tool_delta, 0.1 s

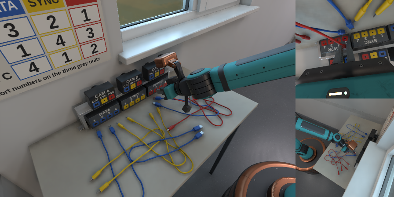R 47 437 545, -53 59 61, -75 0 -66, 12. Camera 506, -2 66 75, 100 3 0

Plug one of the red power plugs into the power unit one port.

R490501512503501502488
